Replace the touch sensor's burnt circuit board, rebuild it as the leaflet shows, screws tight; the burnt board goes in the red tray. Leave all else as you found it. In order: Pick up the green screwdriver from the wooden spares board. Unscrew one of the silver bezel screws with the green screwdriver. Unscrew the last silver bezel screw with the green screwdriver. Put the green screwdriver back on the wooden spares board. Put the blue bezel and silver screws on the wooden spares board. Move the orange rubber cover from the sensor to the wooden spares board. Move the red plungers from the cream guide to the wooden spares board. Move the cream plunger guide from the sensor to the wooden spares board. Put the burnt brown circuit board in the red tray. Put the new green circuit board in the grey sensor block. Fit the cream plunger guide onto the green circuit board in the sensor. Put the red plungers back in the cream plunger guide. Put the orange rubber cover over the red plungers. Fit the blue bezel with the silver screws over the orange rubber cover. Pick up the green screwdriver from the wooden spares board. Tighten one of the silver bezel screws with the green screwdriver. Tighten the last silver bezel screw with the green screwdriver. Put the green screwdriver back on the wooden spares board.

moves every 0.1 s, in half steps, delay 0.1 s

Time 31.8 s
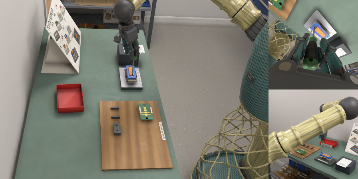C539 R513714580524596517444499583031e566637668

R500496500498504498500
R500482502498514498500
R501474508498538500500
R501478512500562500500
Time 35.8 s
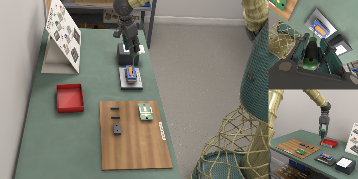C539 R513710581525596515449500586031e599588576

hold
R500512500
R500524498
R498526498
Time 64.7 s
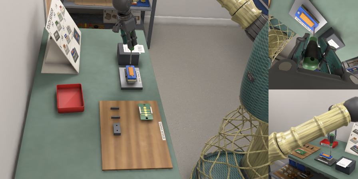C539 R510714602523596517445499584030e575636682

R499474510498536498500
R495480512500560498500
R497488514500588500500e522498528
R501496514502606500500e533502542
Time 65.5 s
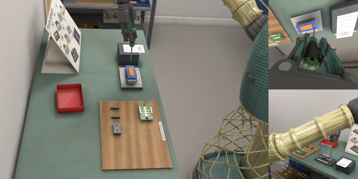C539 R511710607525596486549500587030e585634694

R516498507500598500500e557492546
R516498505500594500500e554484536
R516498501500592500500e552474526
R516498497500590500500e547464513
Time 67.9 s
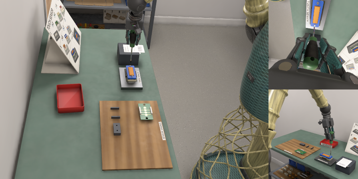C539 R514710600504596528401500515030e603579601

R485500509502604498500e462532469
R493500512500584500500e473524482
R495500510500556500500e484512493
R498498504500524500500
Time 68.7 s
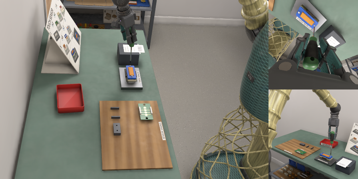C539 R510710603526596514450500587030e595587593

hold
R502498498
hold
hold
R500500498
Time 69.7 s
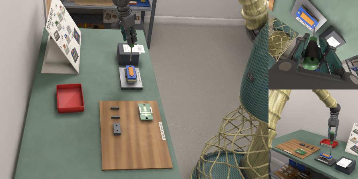C539 R510711603525596514450500586030e594587593

R500520498500496500500
R504512496500470502500
R509508491500440502500e515488509
R513508489500412502500e525478520
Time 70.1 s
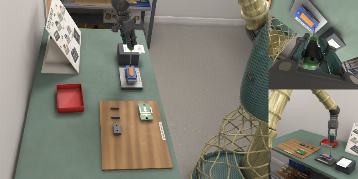C539 R511715602523596519437500577030e594587592

R511508491498392498500e532472534
R516508495496386498500e534468552
R518508499496384498500e537466571
R522508502498382498500e536470589
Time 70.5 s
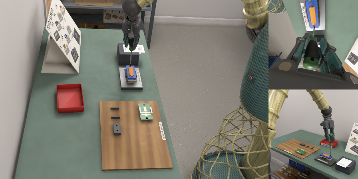C539 R514715600501595530400498508030e603579601

R520508505498382496500e530478610
R517508511498382494500e523488632
R515510515498384494500e515500655
R513510517498396494500e507516663
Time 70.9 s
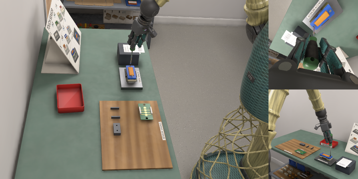C539 R518715601476595521432499427030e611575625

R509510515500408494500e501534666
R503510512503414492500e494552670
R505510514502416494500e492566670
R501510516500420494500
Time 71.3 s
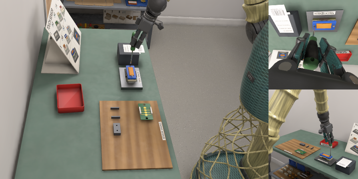C539 R519715603469595502495500400030e612583659

R501510518500420496500
R497512516500422496500e486606645
R493512512502422496500e483610625
R493512512502420498500
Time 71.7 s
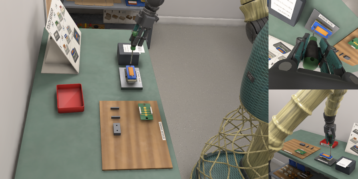C539 R519714606474595484552500414030e610604690

R491512511500418500500
R487512507500416500500
R488512505500414502500e465584542
R486512501500414502500e464574528
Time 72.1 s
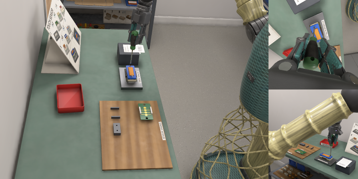C539 R516714609490596473592499461030e605624704

R486512499500414502500
R486512499498410502500
R486512497498408502500
R487512491500406502500
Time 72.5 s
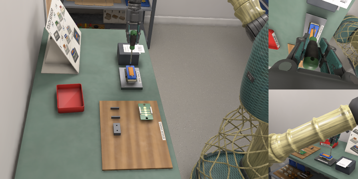C539 R513714609509596472596499527030e595633702

R489512487500402502500e444522464
R491512483500398502500e444522462
R493512485498394502500
R497510486496390502500
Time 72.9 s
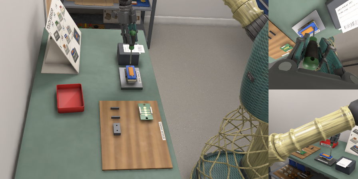C539 R510714607525596486552499585030e583636692

R499510480498386500500
R503510480498384500500e461510457
R505510482498400498500e474512472
R507510490496422498500e485508485
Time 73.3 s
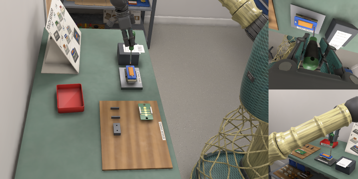C539 R510714603527596510470498595030e575636683

R506510496496454498500e492506495
R504510498498484498500
hold
hold
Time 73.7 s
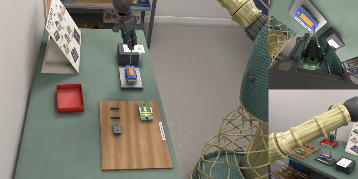C539 R511714602523596517445499583030e575636682

R504494502498506498500
R502480502498516498500
R499474508498538498500
R495480512500562498500
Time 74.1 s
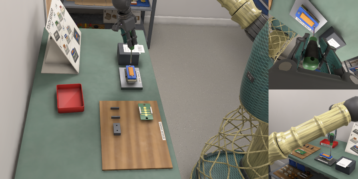C539 R511712602525596515449500586030e575635682

R499488514500586500500e522502530
R503496516500604500500e533504544
R505500518500612500500e543500551
R509498515500610500500e550496554
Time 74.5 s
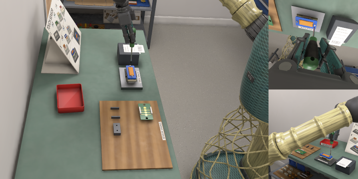C539 R510710606529596494520500598030e583635691

R513498511500608500500e555494552
R513498509500602500500e557492548
R514498507500598500500e555488542
R516498503500596500500e554484536
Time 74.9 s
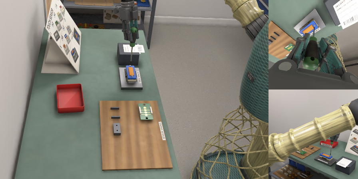C539 R513710608516596475585500553030e595633702

R516498499500592500500
R516498497500590500500
R514496495500590498500
R512496495500588498500e537440483
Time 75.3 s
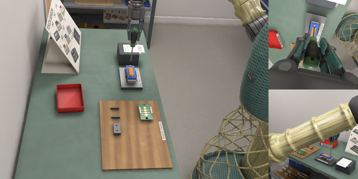C539 R516710609495595471599500486030e605625705

R513498491502588500500e532426466
R513498487502586500500
R509496489500584498500
R507496488500584498500e517396401
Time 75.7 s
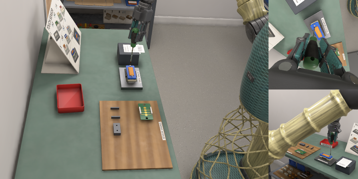C539 R518710607479596479569500428030e611606693

R505498486502582500500e512396381
R503498486502582500500e507402364
R503498486500582500500e504414356
R499496486500582500500e500426352
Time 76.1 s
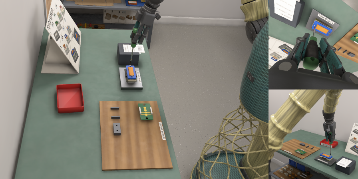C539 R519710605472596494521500402030e613589673

R499498486500584500500e496442347
R493498485502586498500e493458347
R489498485502594498500e486474349
R489498487500606500500e480488350
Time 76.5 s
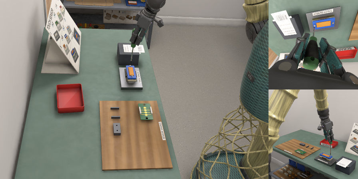C539 R518710602475596515450500413030e612575632

R486500493500614500500e471500362
R484498495500614500500e464514379
R482500495502614500500e461526401
R482500499502616500500e457532419
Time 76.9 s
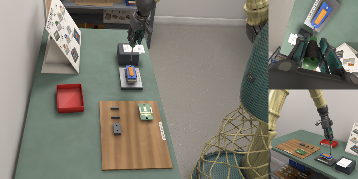C539 R515710600495596528402500482030e606578606

R483498507500616500500e456534437
R483498511500614500500e459534455
R489500513500604500500e464530469
R493500512500586500500e473522482
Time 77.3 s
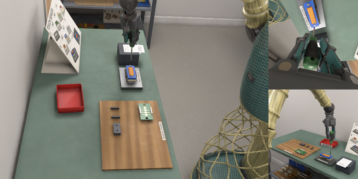C539 R511710601519596522423500564030e597585595

R495500508500558500500e483514491
R500500504500524500500e492506497
R500498502
hold
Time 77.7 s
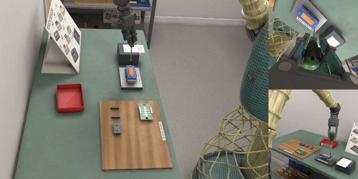C539 R510710603525596514450500587030e595586594

hold
R500512500
R500524500
R500526500
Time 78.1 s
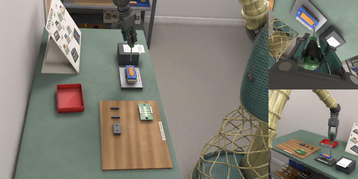C539 R510712603525596514450500586030e594587594

R500520496502496500500
R503510492502470500500e502498504
R505508492500440500500
R511508493498412500500
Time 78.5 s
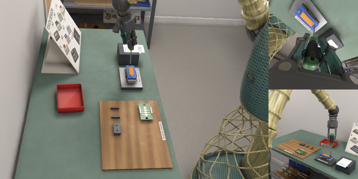C539 R511715601521595521431499573030e594587593

R515508491498392500500e536470533
R519508493498384500500e539466551
R520508497498382498500e537468569
R520508501498384496500e534472589
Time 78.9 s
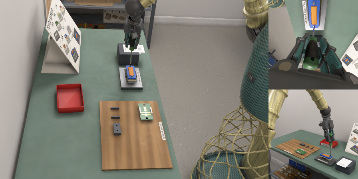C539 R514715600497595531400498497030e603579601

R518508507498382494500e529478608
R517508511498382494500e523488634
R517510515498384494500e517502654
R513510515500394494500e509516661
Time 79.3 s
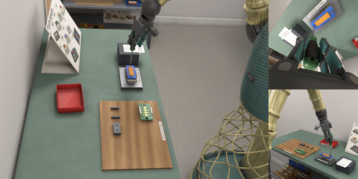C539 R518714601476595520431498427030e609575618

R509510517500408494500e501534664
R505510516501414492500e496550668
R505510514502418494500e492566668
R505510516502420496500e491580662
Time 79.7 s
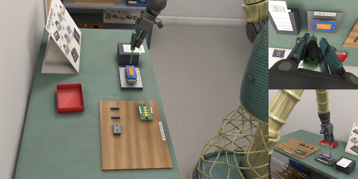C539 R519714604469595501495499400030e612580651

R499510516502420494500e487594653
R495510516502420494500e484606639
R493512514502422496500e484608621
R491512509502422498500e481604601
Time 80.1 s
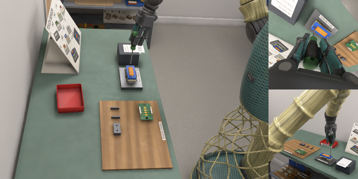C539 R518714607475595484552500415030e611599685

R491512507502418500500
R487512507500416500500
R489512509498416502500
R488512505498414502500e466572526
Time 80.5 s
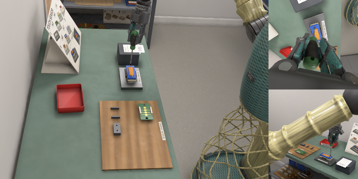C539 R516714609491596472595499468030e605624704

R486512501500412502500e457558507
R486512495502410502500e451544491
R486512493500408502500
R486512493498406502500
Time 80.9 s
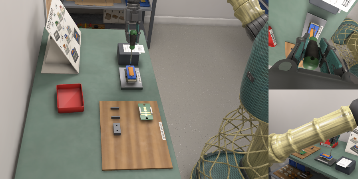C539 R513714609511596473594499535030e595633703

R489512491498402502500
R491510485500398502500e445516456
R493510481500392502500e443516452
R495510482498390500500
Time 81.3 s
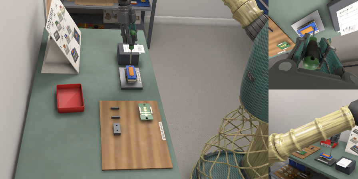C539 R510714607526596488542499591030e583636693

R501510482498386500500
R505510482498386500500
R505510484498400498500e474508470
R509510487500422498500e481512483
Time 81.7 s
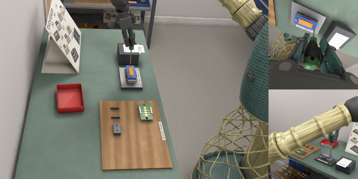C539 R510714603527596509471499596030e577635685

R508510497498454498500e490508493
R504510500498482496500e496506500
hold
R502510500500500496500
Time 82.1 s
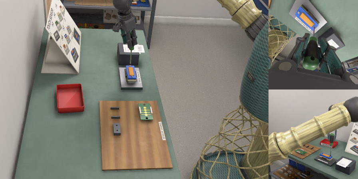C539 R510714602523596516444499583030e575636682

hold
R504496500500506498500
R504482502500514498500
R501474508498534498500
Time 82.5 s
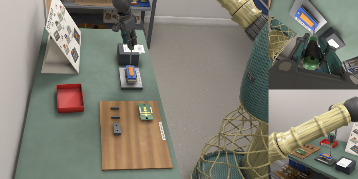C539 R511713602525596515449500586030e575635682

R495478510500558498500
R497486516500584500500e518500525
R499496518500604500500e531502542
R503500518500612500500e543500551
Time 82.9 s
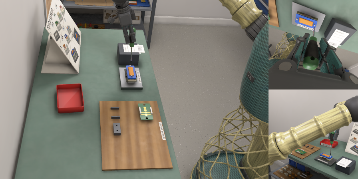C539 R510710605529596498507500600030e580635688

R509498515500612500500e550498554
R513498511500608500500
R515498509500602500500
R516498507500598500500
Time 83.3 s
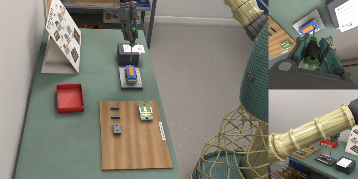C539 R512710608520596479572500570030e588634697

R516498505500596500500e556486538
R516498503500594500500e552482530
R514498499500590498500e547468515
R514496495500588498500e542454501
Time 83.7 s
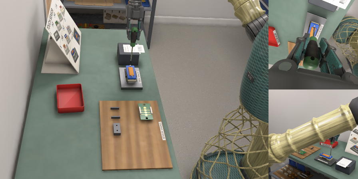C539 R515710610499596470600500496030e603628706

R515498489502588500500e539440487
R515498489502588500500
R515496491500586500500
R511496489500584500500e523402427
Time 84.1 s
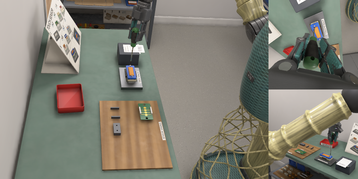C539 R518710608481595477576500435030e611612699

R507498484502584498500e515396405
R503498484502584498500e508396380
R505498486500582500500e509402366
R503496486500580500500e506412360
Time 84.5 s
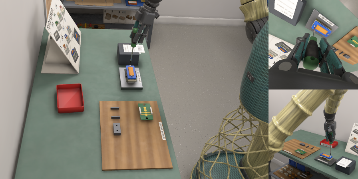C539 R519710605472596493523500403030e614590675

R501496488500580500500e500426354
R497498484502584500500e497440345
R493498483502588500500
R493498487500594500500
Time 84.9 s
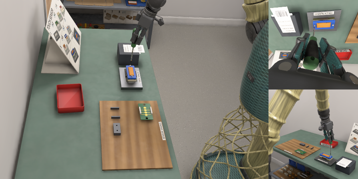C539 R519710602473596512460500408030e613577642

R489498487500606500500e478484354
R483498491500614498500e467502363
R478500492500614498500e464514377
R482500495502614500500e461524399
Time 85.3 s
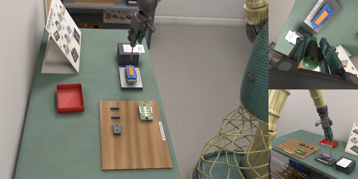C539 R515710600492596527405501469030e608576612

R482498501502614500500e460530417
R481498507500614500500e458532435
R483500511500616500500e457532453
R487502511502606500500e464530469
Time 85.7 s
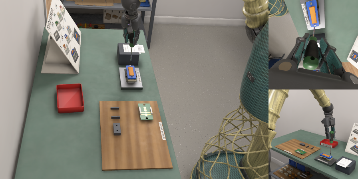C539 R512709601516596524416500554030e599583597

R491500509502588500500
R495498510500560500500
R498498506500528500500
hold
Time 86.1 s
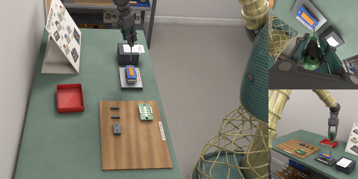C539 R510709602526596515449500586030e595586594

hold
hold
R502512498
R502524498
R500526498
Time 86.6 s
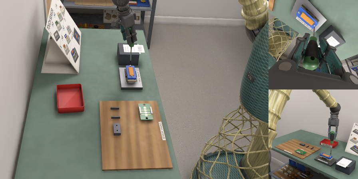C539 R510711602526596515450500587030e594587594

R500520498500496500500
R504512494500470502500e503494508
R509508491500440502500
R511508491498412500500
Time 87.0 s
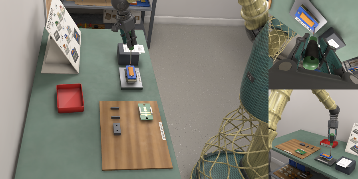C539 R511714601522596519437499577030e594587593

R513510491498392498500e531472538
R517510493498384498500e536468557
R520508499496382498500e537468571
R520508503496382496500e536470591
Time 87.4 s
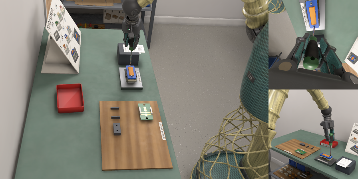C539 R514714599501595531400498508030e603579602

R520510507498382496500e530478610
R517510511498382494500e525488632
R515510513500384494500e515502653
R513510515500396494500e507518665
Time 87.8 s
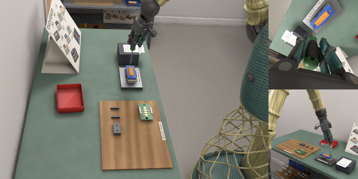C539 R518714601476595520431498427030e611575626

R507510515501406492500e500536668
R505510516501412492500e496554670
R503510516500418494500e494566668
R503512518500420496500e491580662
